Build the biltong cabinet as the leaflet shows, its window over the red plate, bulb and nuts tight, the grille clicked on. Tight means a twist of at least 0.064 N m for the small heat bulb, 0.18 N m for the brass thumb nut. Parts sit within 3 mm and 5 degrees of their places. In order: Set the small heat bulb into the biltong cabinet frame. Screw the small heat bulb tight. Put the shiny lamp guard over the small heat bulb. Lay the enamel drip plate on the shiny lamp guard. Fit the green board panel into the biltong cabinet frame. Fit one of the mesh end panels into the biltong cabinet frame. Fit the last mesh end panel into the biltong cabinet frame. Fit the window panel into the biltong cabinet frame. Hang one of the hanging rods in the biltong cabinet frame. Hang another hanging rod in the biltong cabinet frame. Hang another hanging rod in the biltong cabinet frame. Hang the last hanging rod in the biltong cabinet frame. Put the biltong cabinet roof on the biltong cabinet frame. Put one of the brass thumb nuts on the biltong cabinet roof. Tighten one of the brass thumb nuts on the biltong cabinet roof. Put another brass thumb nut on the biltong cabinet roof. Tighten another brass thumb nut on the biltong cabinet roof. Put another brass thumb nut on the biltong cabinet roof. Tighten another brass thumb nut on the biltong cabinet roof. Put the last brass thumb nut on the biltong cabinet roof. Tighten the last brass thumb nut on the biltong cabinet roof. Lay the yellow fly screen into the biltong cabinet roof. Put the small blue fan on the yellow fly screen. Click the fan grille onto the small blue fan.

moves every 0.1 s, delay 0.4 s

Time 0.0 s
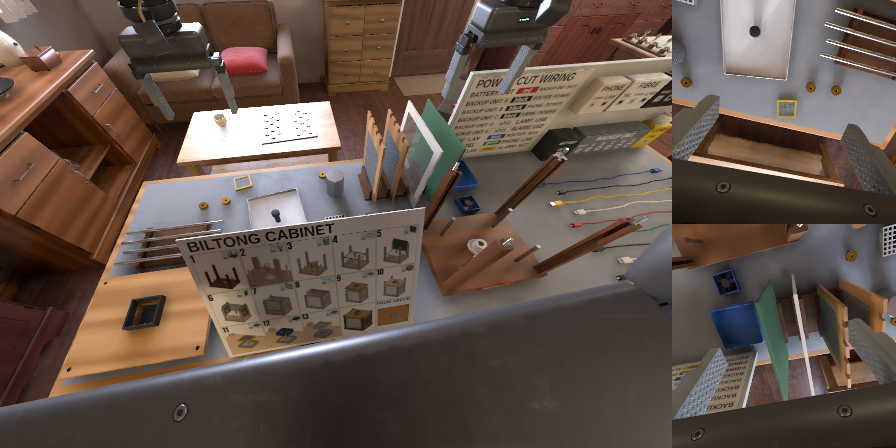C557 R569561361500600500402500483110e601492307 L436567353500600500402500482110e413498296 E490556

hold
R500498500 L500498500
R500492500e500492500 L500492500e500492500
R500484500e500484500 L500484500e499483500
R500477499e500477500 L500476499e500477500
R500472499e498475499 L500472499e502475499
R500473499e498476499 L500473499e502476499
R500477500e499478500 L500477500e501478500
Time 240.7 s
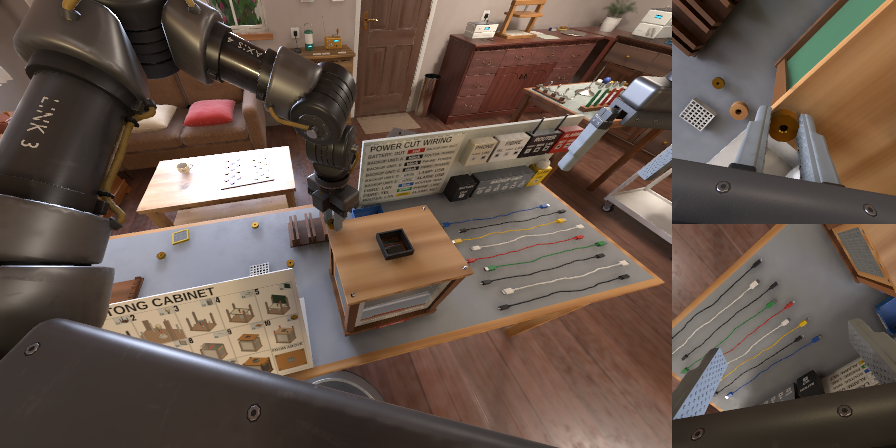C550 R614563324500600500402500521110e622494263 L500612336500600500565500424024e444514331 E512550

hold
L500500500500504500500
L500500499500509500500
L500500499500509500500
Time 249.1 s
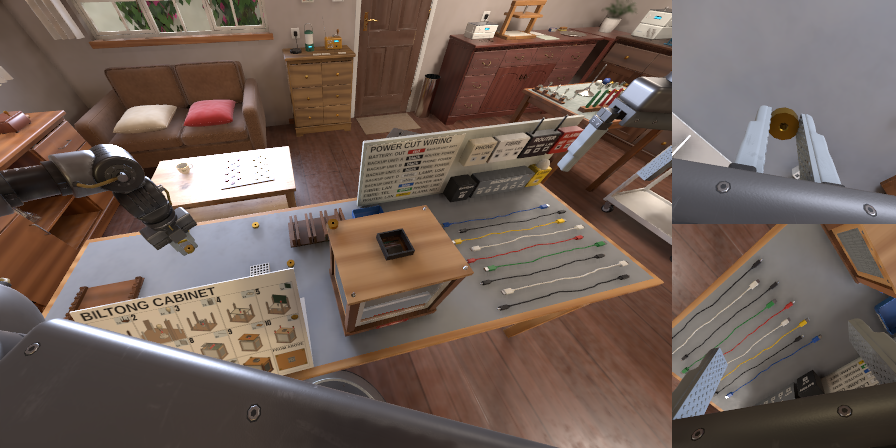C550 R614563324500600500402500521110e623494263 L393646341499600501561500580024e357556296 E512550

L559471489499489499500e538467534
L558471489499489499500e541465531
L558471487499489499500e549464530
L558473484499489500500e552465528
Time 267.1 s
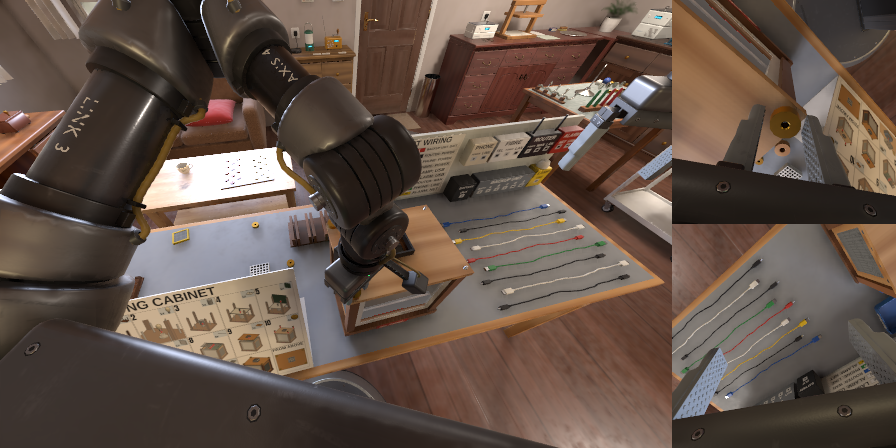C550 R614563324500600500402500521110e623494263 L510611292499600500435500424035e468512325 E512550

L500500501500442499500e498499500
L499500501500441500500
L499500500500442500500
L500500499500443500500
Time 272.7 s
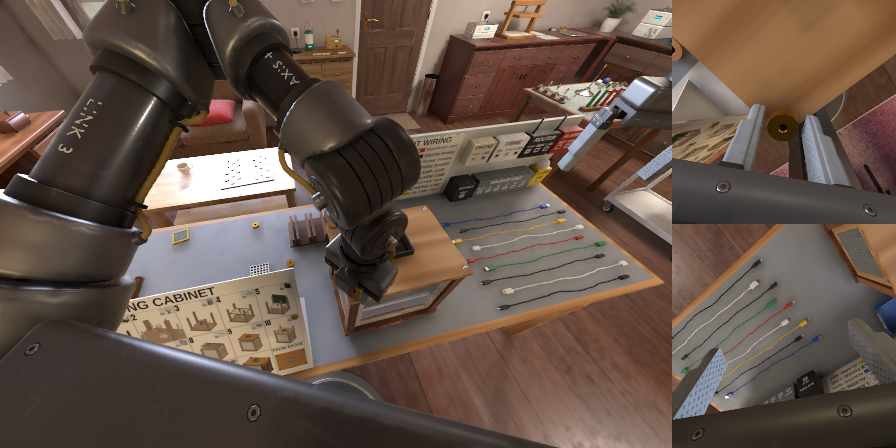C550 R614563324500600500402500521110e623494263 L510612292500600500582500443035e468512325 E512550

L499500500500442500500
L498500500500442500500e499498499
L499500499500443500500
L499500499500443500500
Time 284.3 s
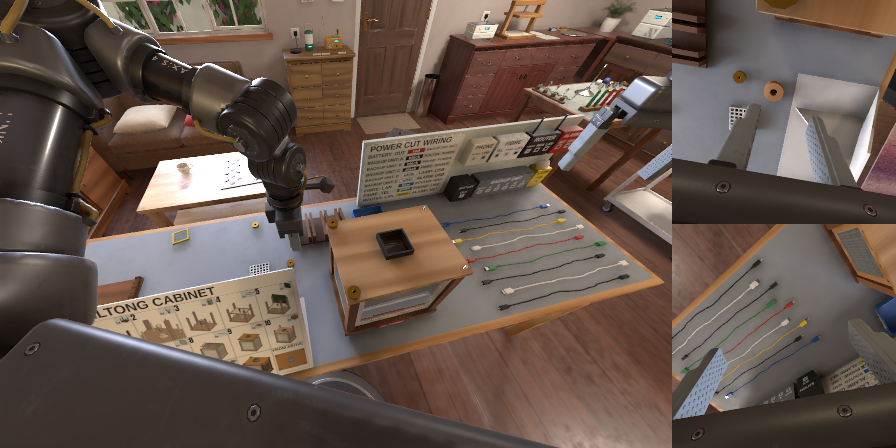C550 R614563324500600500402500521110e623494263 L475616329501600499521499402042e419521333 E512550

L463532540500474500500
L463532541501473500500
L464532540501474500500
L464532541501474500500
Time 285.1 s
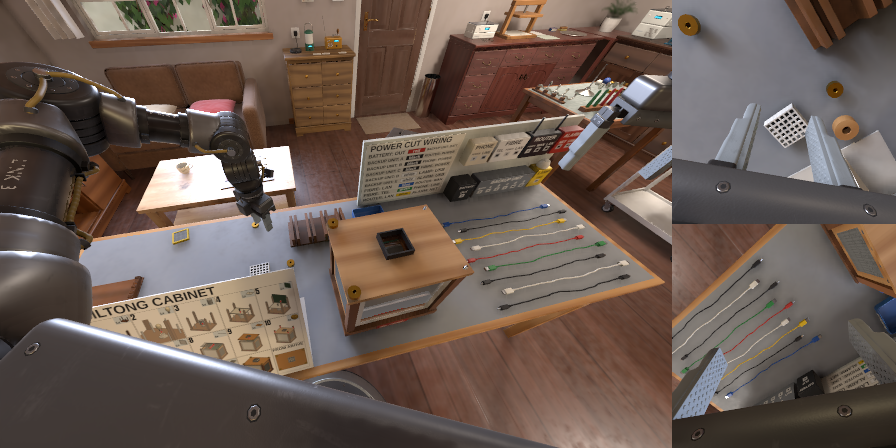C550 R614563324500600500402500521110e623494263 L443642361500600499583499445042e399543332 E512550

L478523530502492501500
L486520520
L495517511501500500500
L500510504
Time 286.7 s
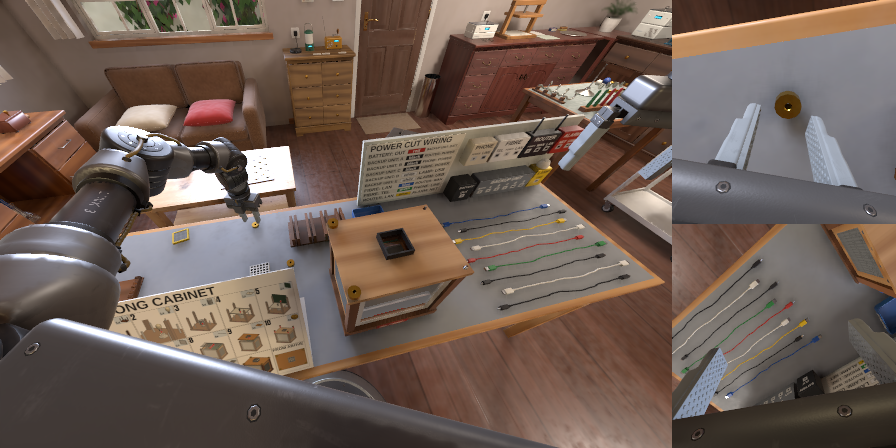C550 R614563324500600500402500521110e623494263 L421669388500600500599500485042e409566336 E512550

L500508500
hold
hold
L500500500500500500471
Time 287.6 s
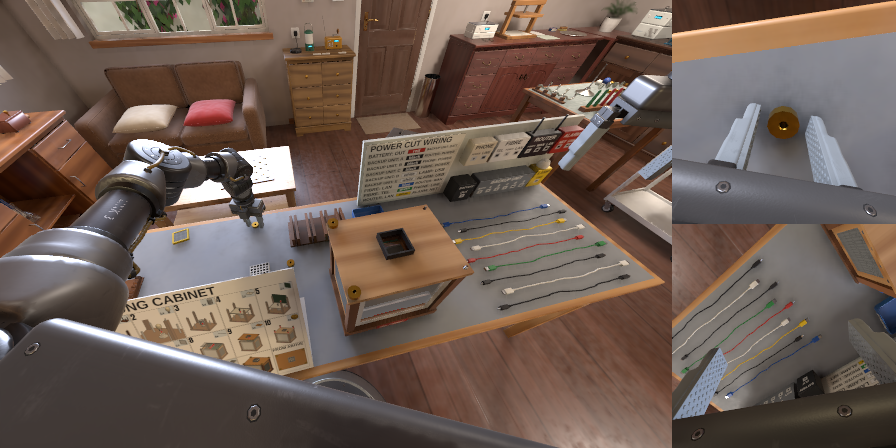C550 R614563324500600500402500521110e623494263 L422677389500600500599500486042e413573337 E512550

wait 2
L500488499500499500500
L501477499500497500500
L503473498500488500500
L505476495500479500500
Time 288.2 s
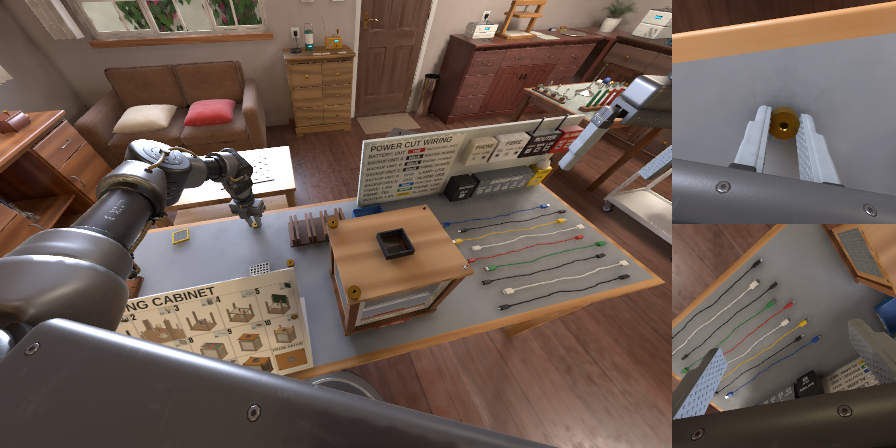C550 R614563324500600500402500521110e623494263 L422677389500600500599500486024e413573337 E512550

L508478492500474500500
L510480490499473500500
L511481488499472500500
L512482487500473500500
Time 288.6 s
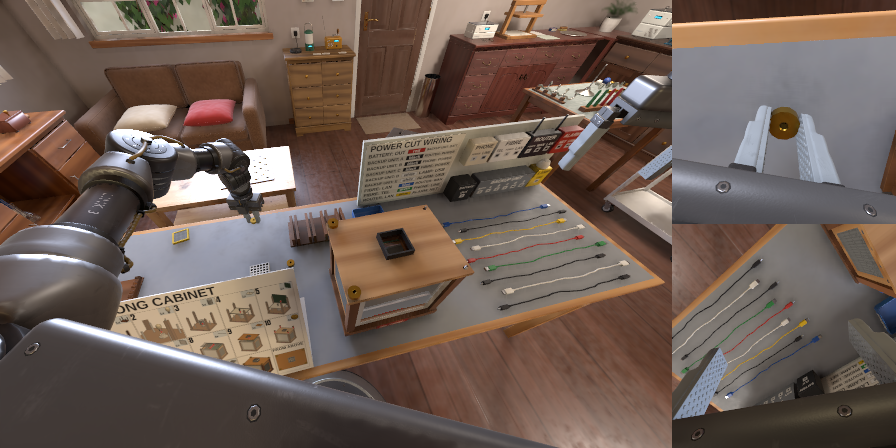C550 R614563324500600500402500521110e623494263 L423668388500600500600500498024e410568336 E512550

L512481487500473500500
L513480487500472499500
L512481487500472499500
L512484488499474500500e497490499
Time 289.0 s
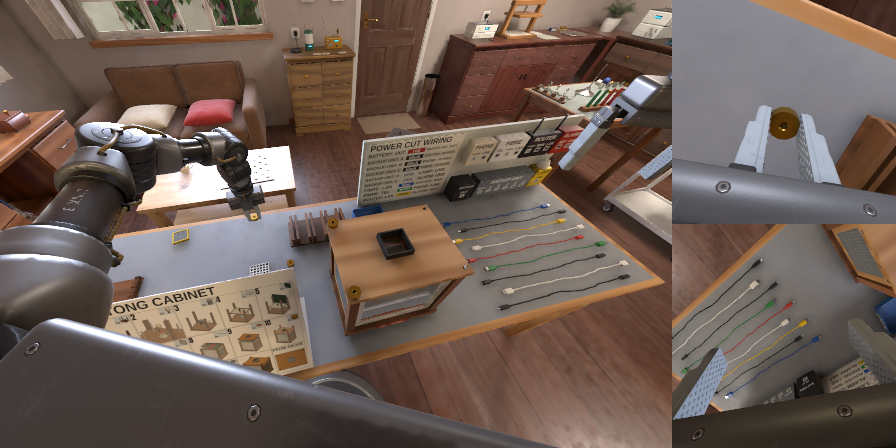C550 R614563324500600500402500521110e623494263 L427660384500600500593500537024e404563335 E512550

L512485488499479500500e500483501
L513485489500484500500e500482500
L508490493500491500500
hold
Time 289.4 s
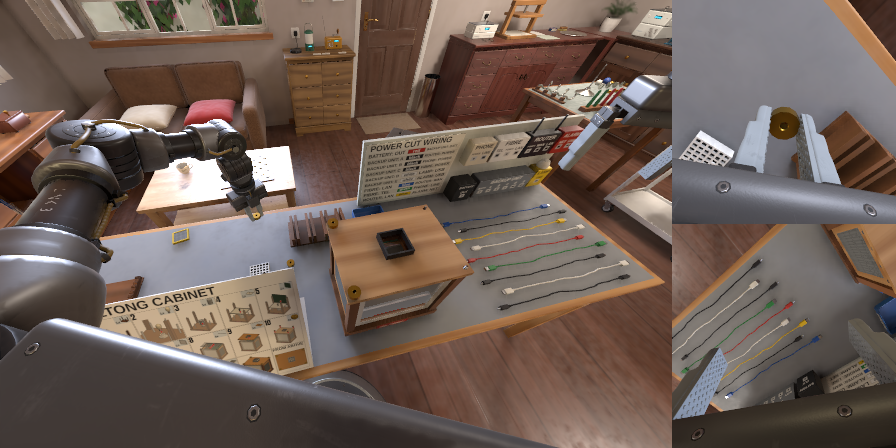C550 R614563324500600500402500521110e623494263 L432652379500600501571499570024e399561333 E512550

hold
L499500500
B500500499
B500500491
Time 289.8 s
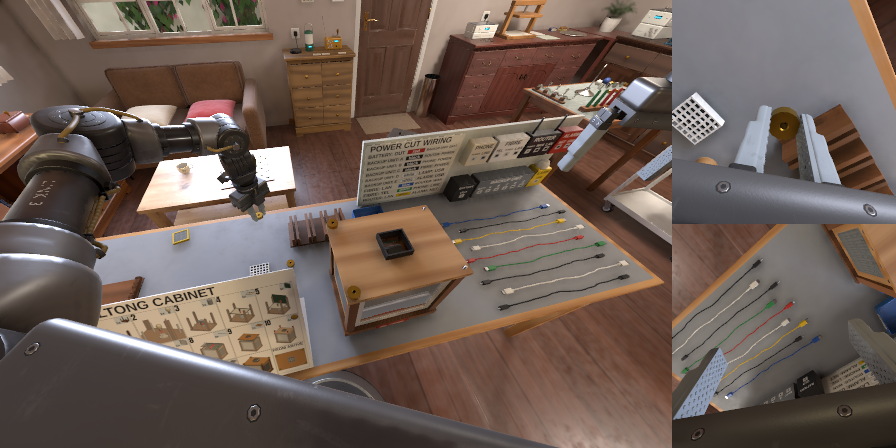C550 R614563324500600500402500521110e623495263 L436648375500600501556499583024e398556333 E512550

B500500475
R502500499 L502499500 B500500458
B500500444
R504501498 L504499500 B500500436
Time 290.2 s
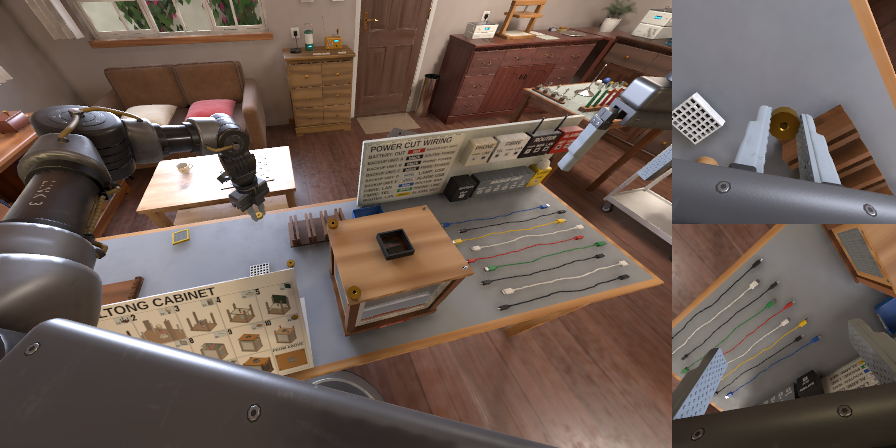C550 R614563324500600500402500521110e623494263 L436648375500600500556499583024e399555332 E512550

B500500432
B500500436
B500500444
B500500455
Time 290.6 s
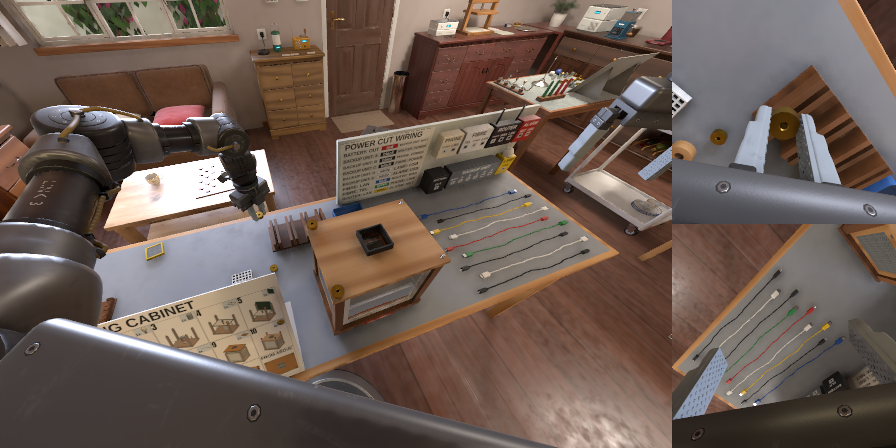C550 R614563324500600500402500521110e622494266 L436648375500600500557499582024e396555330 E512550

L498500500 B500500472
R498499501 L498500500
L497500499
R497499501
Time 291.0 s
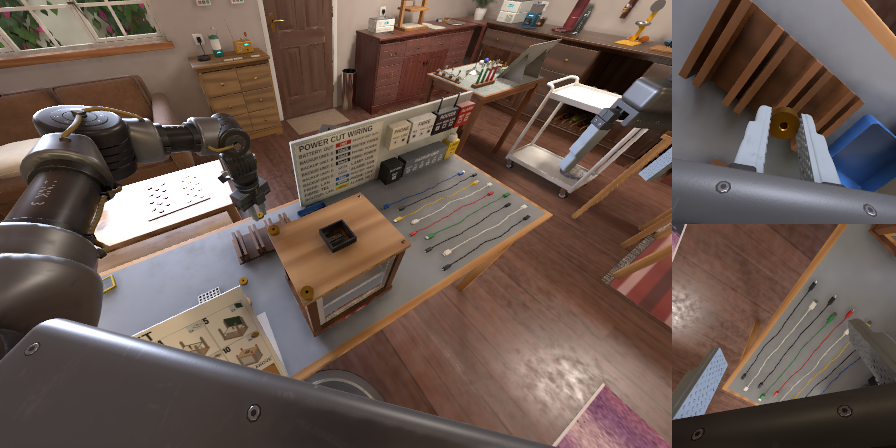C550 R614563324500600500402500521110e622495265 L436648375500600500557500582024e397556331 E512550

hold
hold
hold
L509493498500498500500e504491502
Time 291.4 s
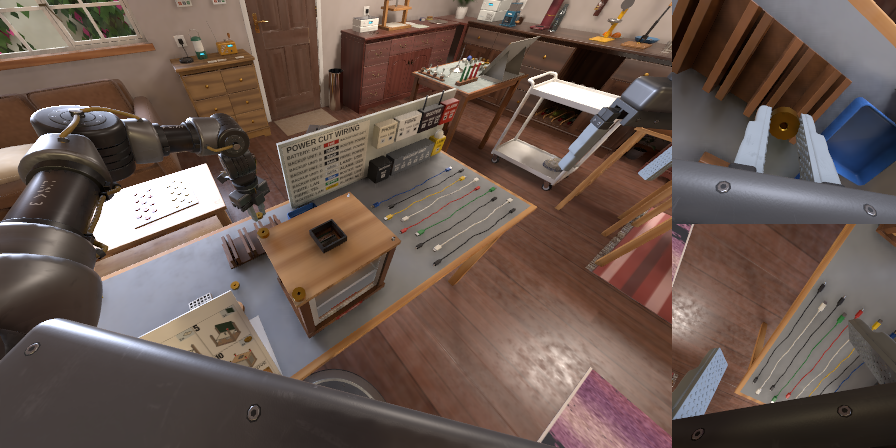C550 R614563324500600500402500521110e623494263 L436648375500600500556500583024e399555333 E512550

L517486497500496500500e510484504
L528477496500488500500e516480506
L535472495500481500500e522477507
L539470495500475500500e526474507
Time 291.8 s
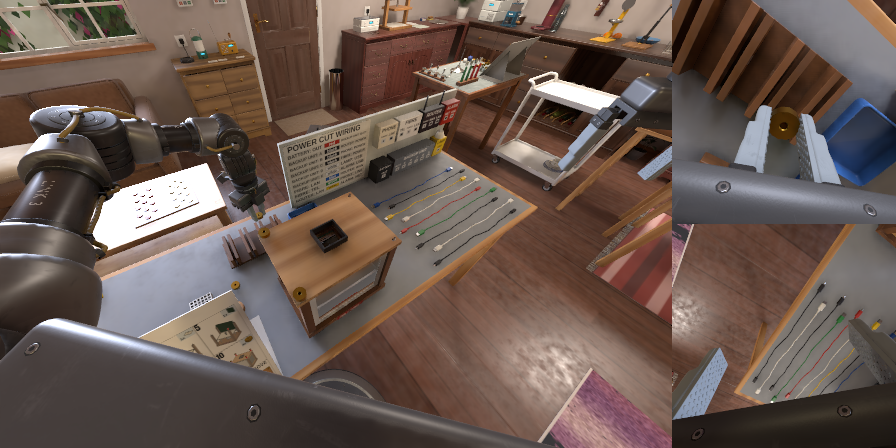C550 R614563324500600500402500521110e623494263 L436648375500600500556500583024e398555333 E512550

L537472495499473500500e527476506
L534473496499473500500e527478505
L532472497499473500500e525478503
L533470497500473500500e526474501
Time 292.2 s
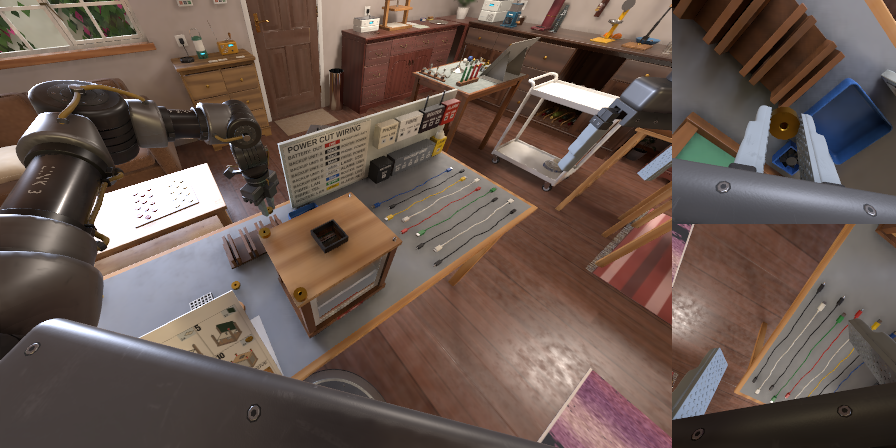C550 R614563324500600500402500521110e623494263 L448638373500600501538499592024e405548335 E512550

L535470496500473500500e528475500
L536471495500473500500e530476499
L535474495500473500500e529479498
L535475496500473500500e531480497
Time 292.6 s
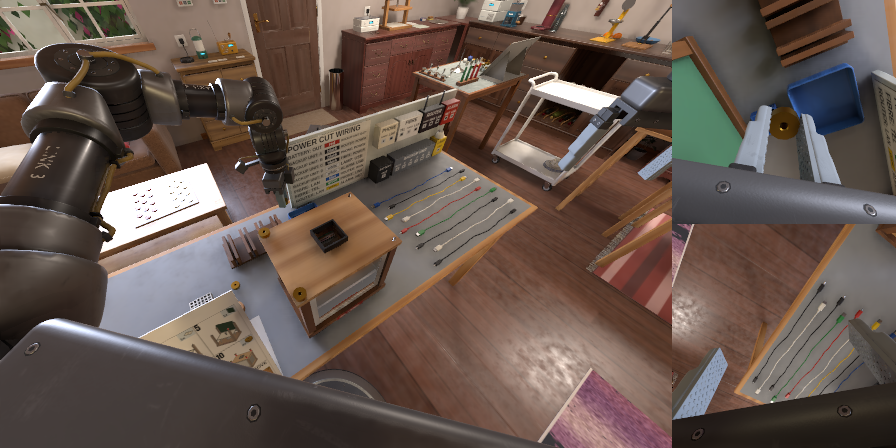C550 R614563324500600500402500521110e623494263 L463626372500600500500500600024e416538337 E512550

L536476496499473499500e532481496
L537478495500473499500e533482495
L538481494500473500500e534487495
L540483493500473500500e536489494
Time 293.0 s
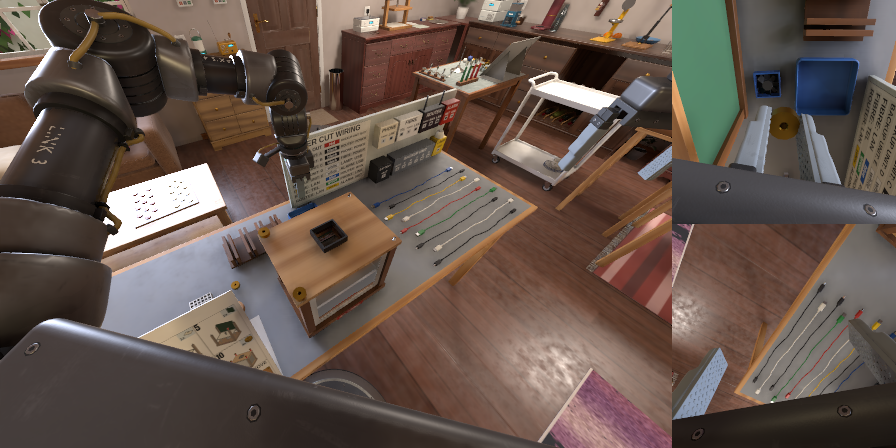C550 R614563324500600500402500521110e623495263 L477615370499600500462499592024e427528336 E512550

L540484493500475500500e536490492
L538487493500480500500e534493492
L533491493500487500500
L523498495500493499500
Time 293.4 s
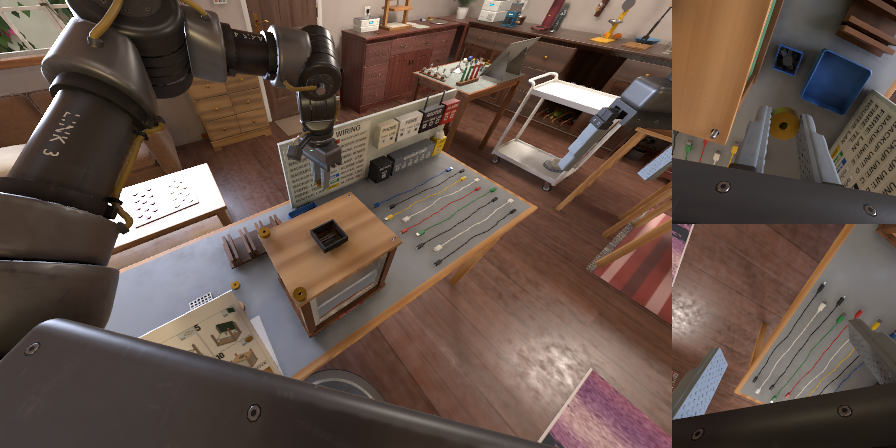C550 R614563324500600500402500521110e623494263 L493606368500600500429500570024e442521334 E512550

L514504497
L505505499
hold
hold
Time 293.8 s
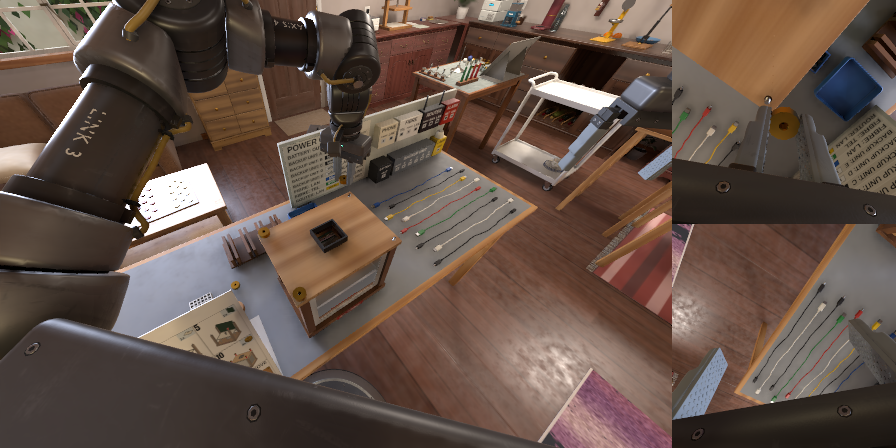C550 R614563324500600500402500521110e623494263 L508601365499600500414500550024e456518331 E512550

hold
L500500499500497500500
L501501499500495501500
L501502499500494500500
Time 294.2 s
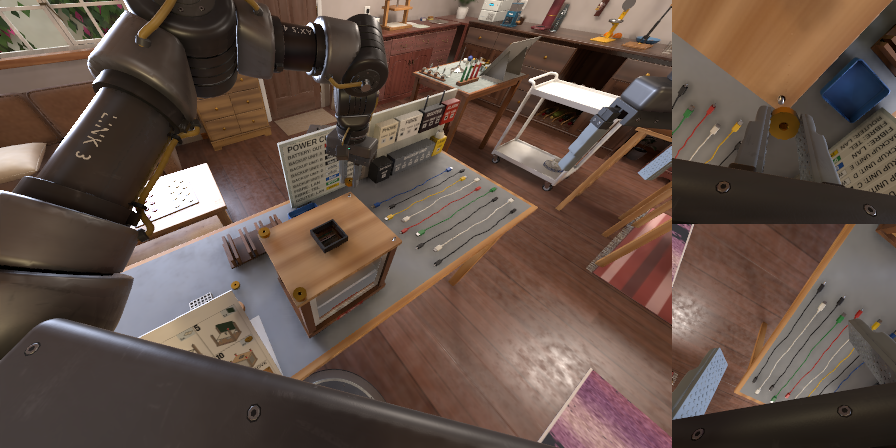C550 R614563324500600500402500521110e623494263 L510602364500600500413500549024e459519331 E512550

L500501499500493500500
L500500499500493500500
L500500498500493500500
L501502498500493500500
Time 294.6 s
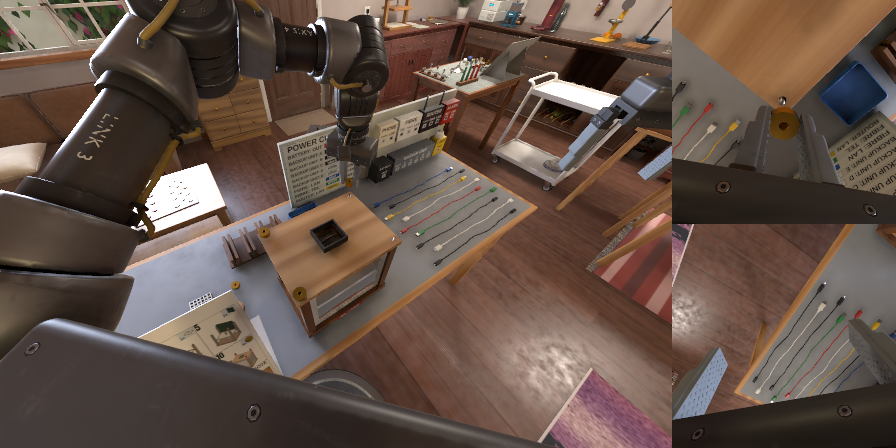C550 R614563324500600500402500521110e623494263 L511603364500600500411500545024e459520332 E512550

L501504499500494500500
L501509499500495500500
L501514499
L501513499
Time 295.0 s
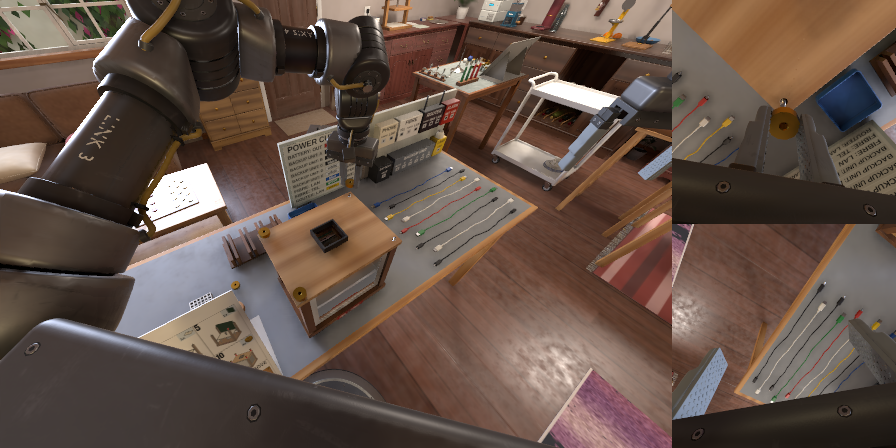C550 R614563324500600500402500521110e623494263 L511603364500600500407500536024e459521332 E512550

L501509500
L500507500
L499506500
hold
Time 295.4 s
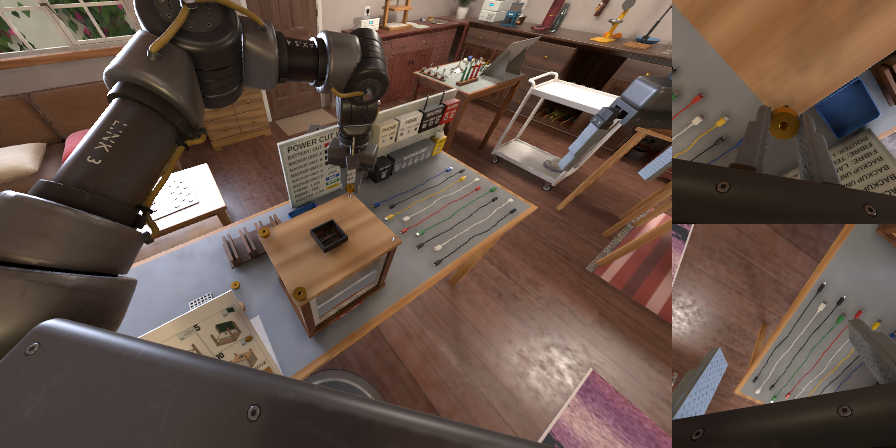C550 R614563324500600500402500521110e623494263 L511608363500600500405500530024e459523333 E512550

L499502500
hold
hold
L499496500
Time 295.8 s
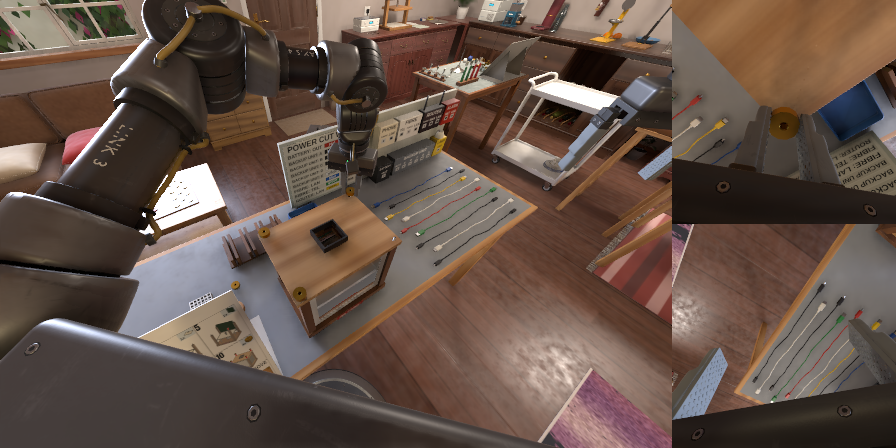C550 R614563324500600500402500521110e623494263 L511610363500600500405500530024e459526334 E512550

L499490500
L499485500
L500485499e501487495
L500486499
L500487500
hold
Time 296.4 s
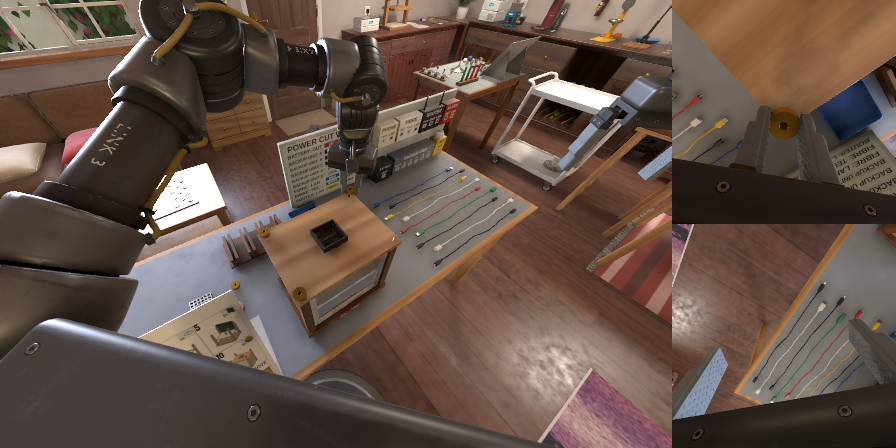C550 R614563324500600500402500521110e623494263 L511608363500600500405500530024e459525333 E512550

L500498500
L500500500
hold
L500500500
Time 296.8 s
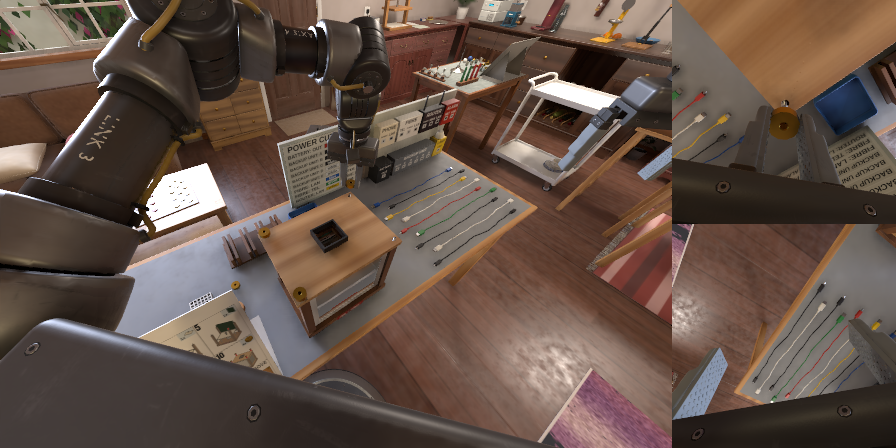C550 R614563324500600500402500521110e623495263 L511603363500600500405500530024e459520332 E512550

L500505500500499500500
L500511500500498500500
L500515500500498500500
L499514500
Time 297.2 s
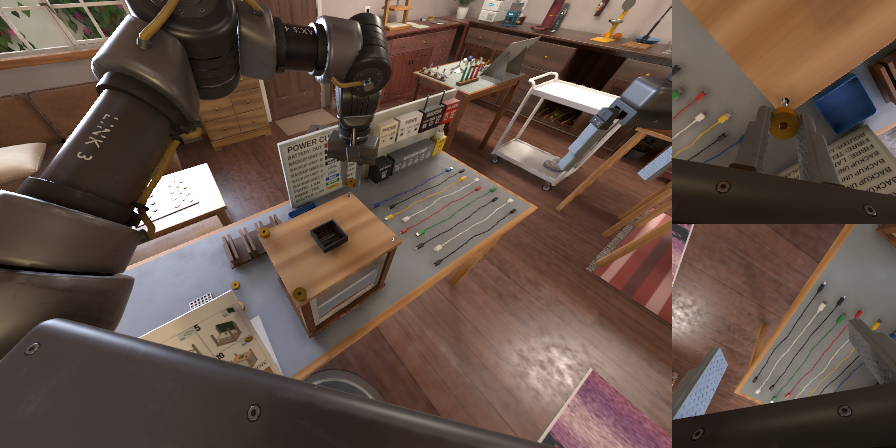C550 R614563324500600500402500521110e623495263 L511602363500600500405500530024e459520332 E512550

L499510499
L500506499
L500505499
L499505500
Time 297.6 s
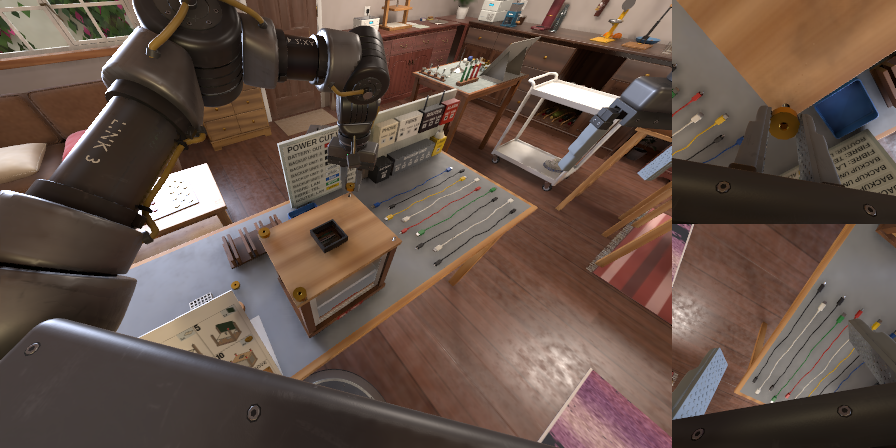C550 R614563324500600500402500521110e623495263 L511607363500600500404500528024e459523333 E512550

L499503500
hold
hold
L500501500500523500500
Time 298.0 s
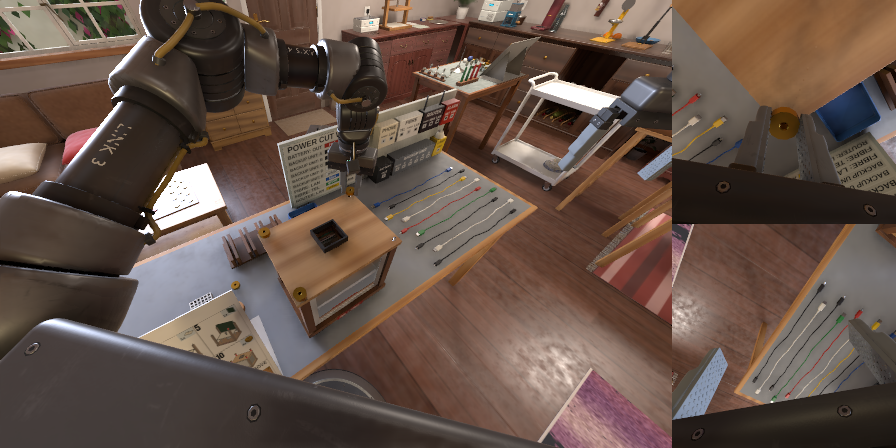C550 R614563324500600500402500521110e623495263 L511610363500600500404500528024e459525334 E512550

L500501500500546500500
L500501500500557500500e504487494
L500500499500558500500
L500500499500558500500
L500500499500557500500e505487493
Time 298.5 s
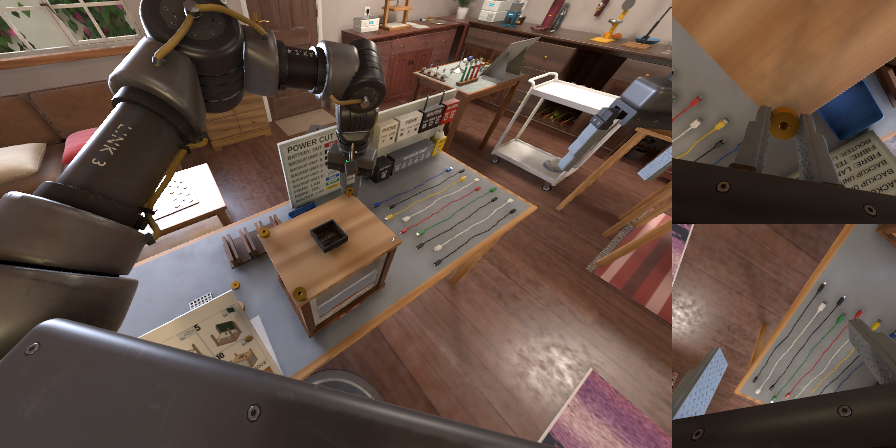C550 R614563324500600500402500521110e623495263 L511610363500600500408500539024e459525334 E512550

L499500499500558500500e504491495
L499500500500558500500
L500500500500558500500e501499499
L500500500500557500500e500502501
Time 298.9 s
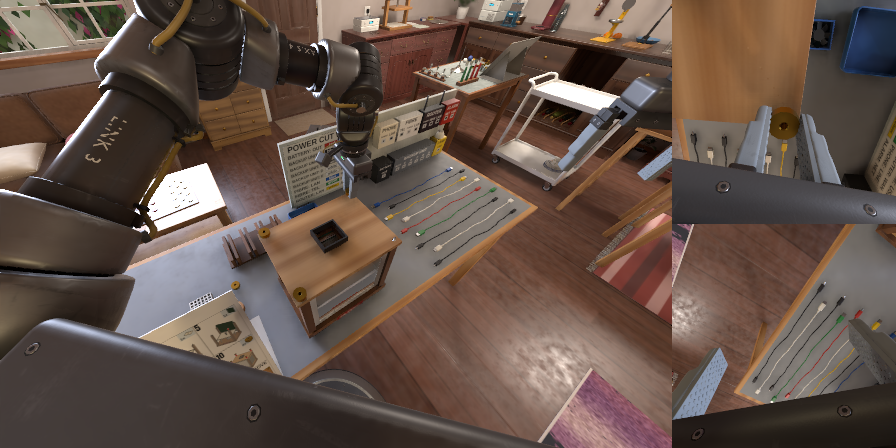C550 R614563324500600500402500521110e623495263 L511610363500600500467500594024e460520331 E512550

L500500500500558500500e499502501
L500500500500558500500e500500500
L500500500500558500500e501500500
L501500500500558500500e501501501
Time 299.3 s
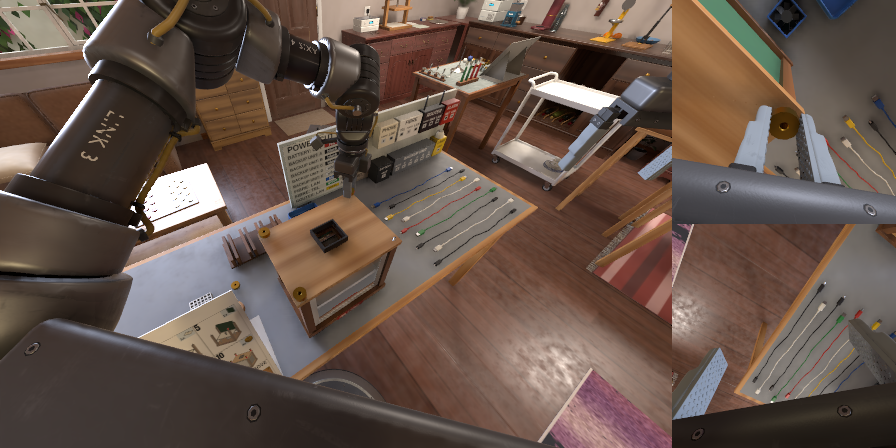C550 R614563324500600500402500521110e623494263 L511610364500600500548500588024e461517330 E512550

L501500499500557500500
L501500499500557500500e501499499
L501500499500557500500e499503501
L500500500500558500500e499504502
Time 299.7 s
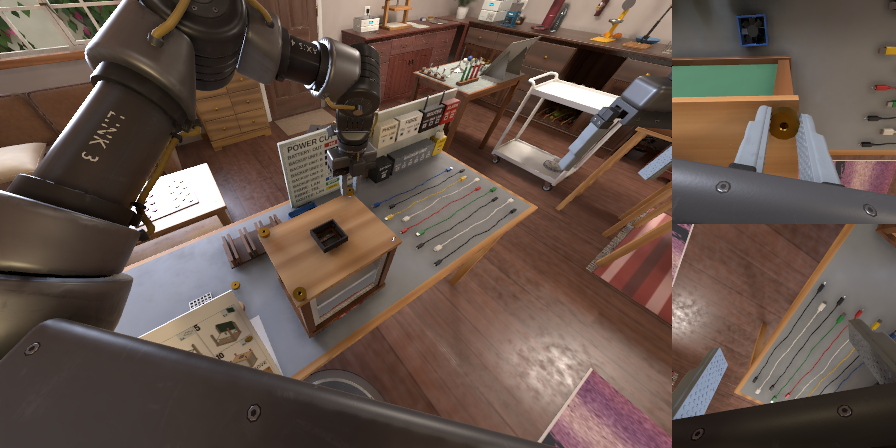C550 R614563324500600500402500521110e623494263 L511610364500600500597500522024e461517330 E512550

L500501500500559500500e500500500
L500501500500558500500e500500500
L500500499500558500500e499501501
L500500499499557500500
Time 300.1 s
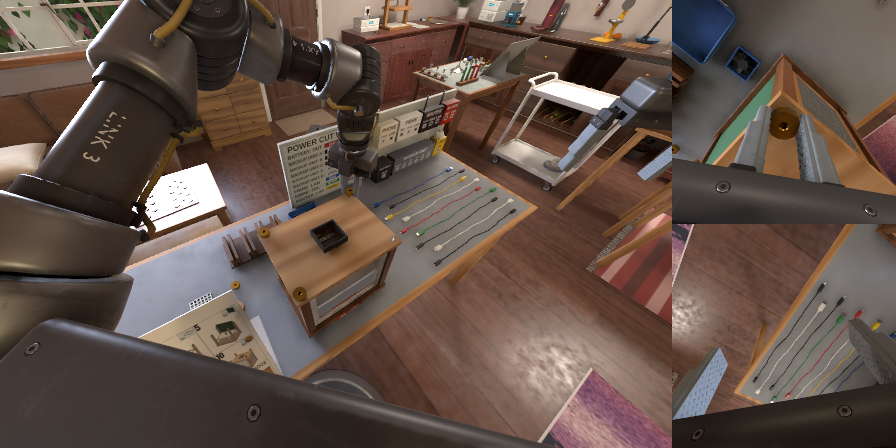C550 R614563324500600500402500521110e623495263 L511610364500600500583500444024e462517330 E512550

L500500499499557500500e501499499
L500500499500558500500e500501501
L500500499500558500500
L500500499500550500514
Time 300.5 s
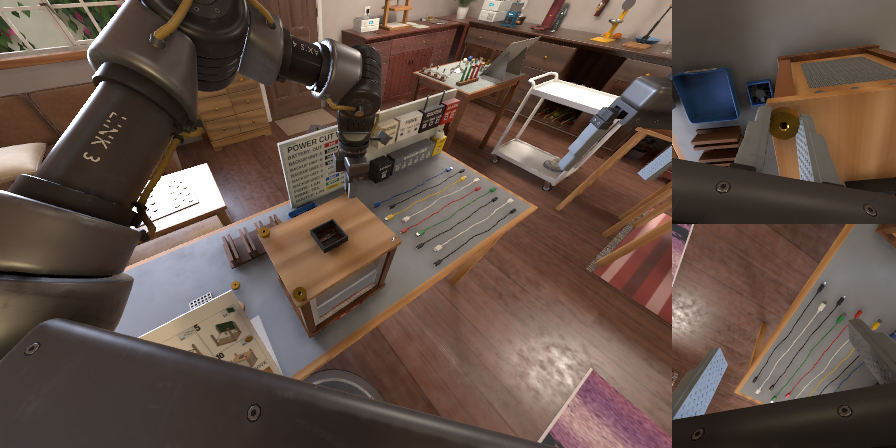C550 R614563324500600500402500521110e623494263 L511610364500600501513501401024e462517330 E512550

L500500499500512500511
L500500499500469500500
L500500500500446500500
L500501500500442500500
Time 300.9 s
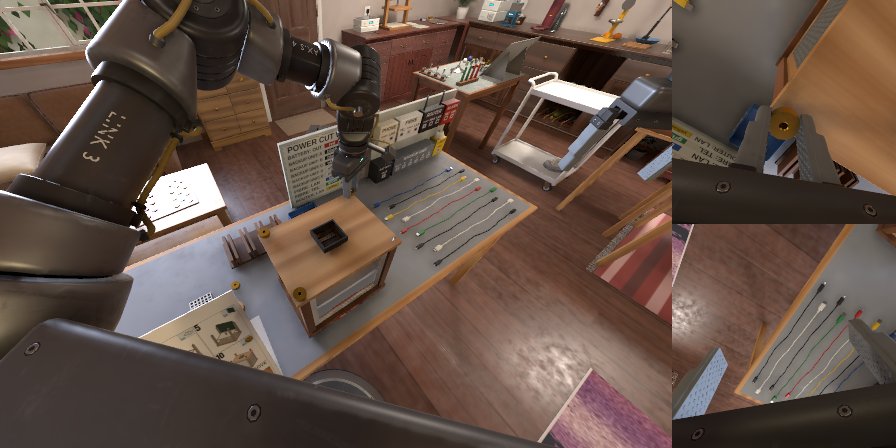C550 R614563324500600500402500521110e623495263 L511611364500600500435500424024e462516329 E512550

L500501500500442500500
L500500500500443500500
L500499500500443500500
L500500501500442500500
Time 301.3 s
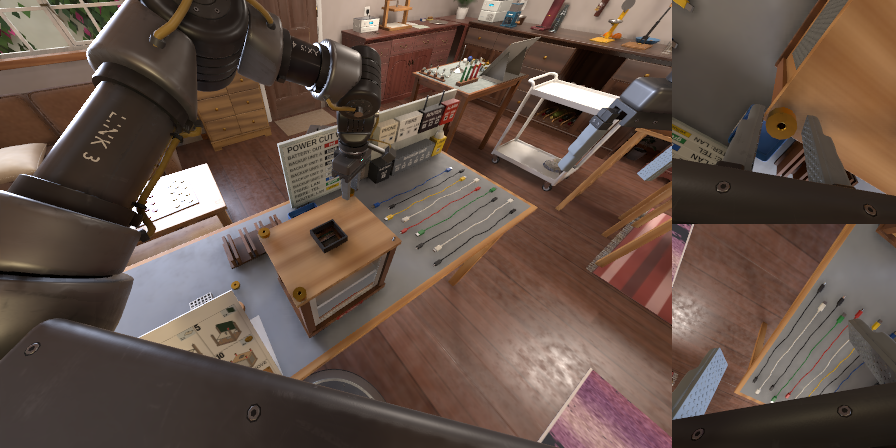C550 R614563324500600500402500521110e623495263 L511611363500600500453500412035e461518330 E512550

L500500501500443500500e499506502
L500500501500442500500e500499499
L500499500500442500500e500498499
L499499500500442500500e499500500
